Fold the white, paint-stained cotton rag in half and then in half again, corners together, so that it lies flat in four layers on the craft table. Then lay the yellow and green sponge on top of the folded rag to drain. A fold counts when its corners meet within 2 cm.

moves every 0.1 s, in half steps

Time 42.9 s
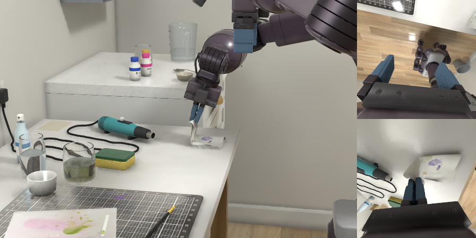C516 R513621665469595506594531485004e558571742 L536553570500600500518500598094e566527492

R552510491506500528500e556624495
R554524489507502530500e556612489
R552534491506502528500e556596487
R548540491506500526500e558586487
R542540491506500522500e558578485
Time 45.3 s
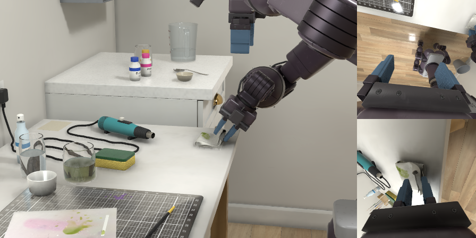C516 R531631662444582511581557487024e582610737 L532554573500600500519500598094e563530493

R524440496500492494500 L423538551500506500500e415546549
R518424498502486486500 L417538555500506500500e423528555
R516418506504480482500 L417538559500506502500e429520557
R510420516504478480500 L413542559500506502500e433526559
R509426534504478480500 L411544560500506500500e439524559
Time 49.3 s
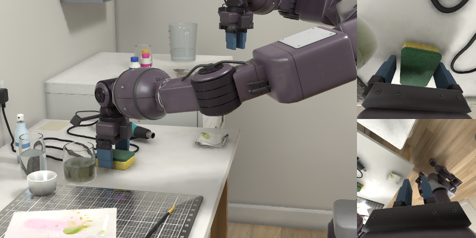C516 R545578715499600500584500555024e600549779 L457635618500600500535500594085e520573562

hold
hold
hold
L500500502
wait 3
L500500500500500500466
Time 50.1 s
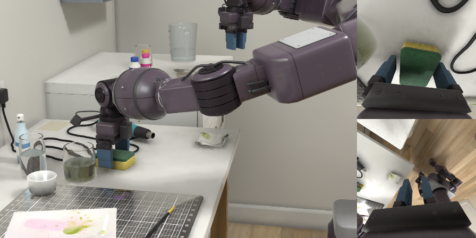C516 R545578715500600500584500555024e600549779 L457635618500600500535500594085e520574562

hold
hold
hold
hold
hold
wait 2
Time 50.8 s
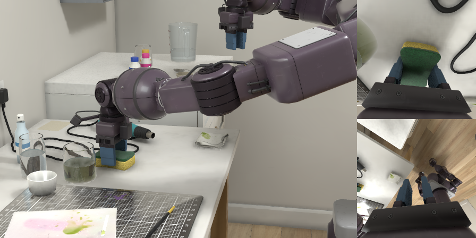C516 R545578715500600500584500555024e600549779 L457635618500600500535500594053e520574562

L502474502
L506444504
L522422512
L546426523500498500500
L571448537500496500500
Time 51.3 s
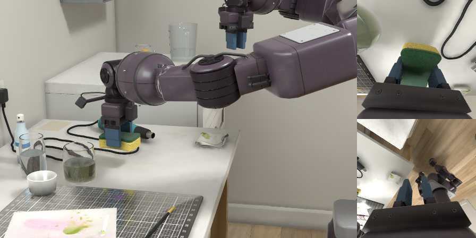C516 R545577715499600500584500554024e600549779 L461622621499600500534500594053e520568558

L587472547500492498500
L597492550500492498500
L599498554500492498500e504520500
L599500554500492498500e504524508
L597502554502492498500
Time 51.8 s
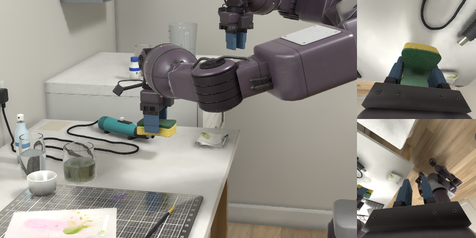C516 R545578715500600500584500555024e600549779 L483618633500600500528500596053e520570556

L597502552500492500500
L599504552500490500500
L597508552500492500500
L593514550500494498500
L581516545500496498500
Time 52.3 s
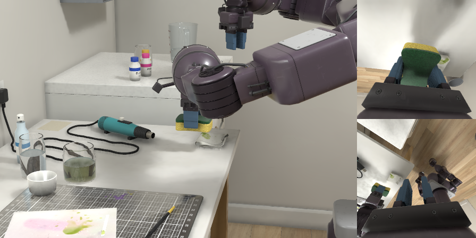C516 R545578715500600500584500555024e600549779 L511620649500600500520500598053e521576563

L565514535
L536510519
L512504506
hold
hold
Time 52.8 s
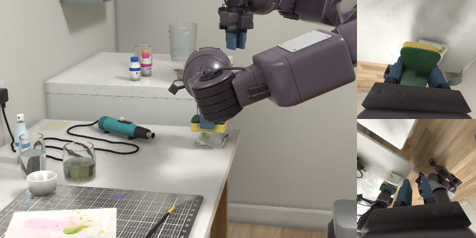C516 R545578715500600500584500554024e600549779 L520622654500600500519500598053e521578568

L500510518
L499520534
L499524544
R500500500 L501526540
L506532526
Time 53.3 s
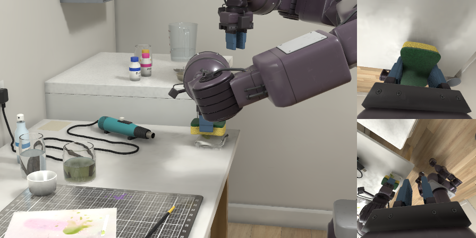C516 R545578715500600500584500555024e600549779 L520627662500600500519500598053e522580575

L508538512
L510536500
L508528492
L506514494
hold
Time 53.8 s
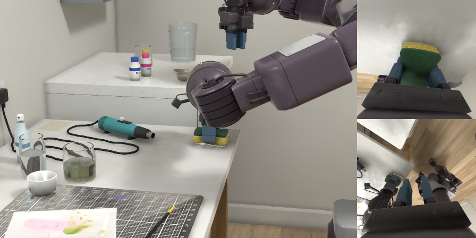C516 R545578715500600500584500554024e600549779 L522634662500600500520500598053e524584576

hold
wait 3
L500500498500500500525
hold
hold
hold
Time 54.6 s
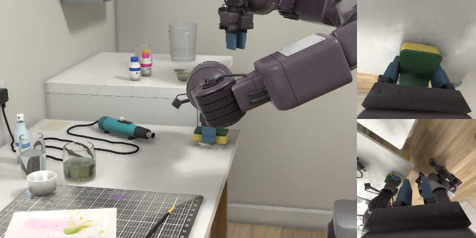C516 R545578715500600500584500555024e600549779 L522634662500600500520500598073e524584576

hold
hold
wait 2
L500470500
L500438500e490478498
L506410494e488466494
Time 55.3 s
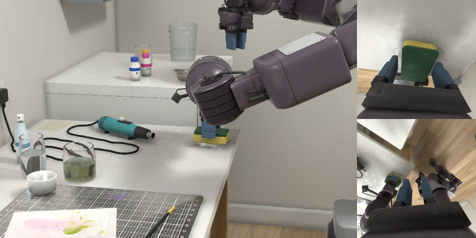C516 R545578715500600500584500555024e600549779 L522628662500600500519500598078e523582576

L518402484
L530400471
L541410461e482446472
L541426461e481440470
L535440467e488450476
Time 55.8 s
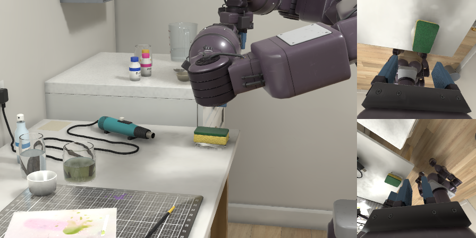C516 R545578715500600500584500555024e600549779 L529605655500600500520500598078e518569570

L522466480
hold
hold
R500500500
L502498500
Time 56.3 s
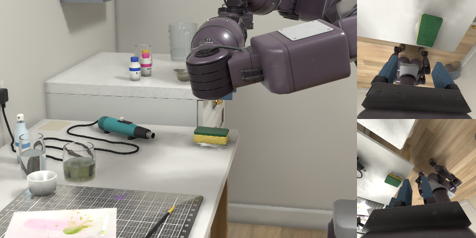C516 R545578715500600500584500555024e600549779 L532599652500600500519500598078e518566568

hold
hold
hold
hold
hold
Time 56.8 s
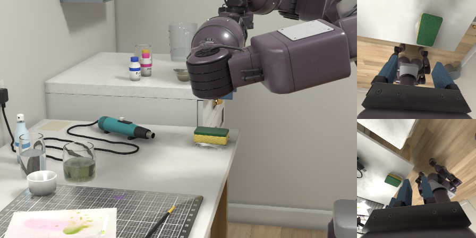C516 R545578715500600500584500555024e600549779 L533599652500600500519500598078e518566568

hold
hold
hold
hold
hold
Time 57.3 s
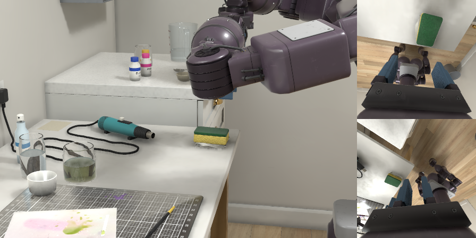C516 R545578715500600500584500555024e600549779 L533599652500600500520500598078e518566568

done
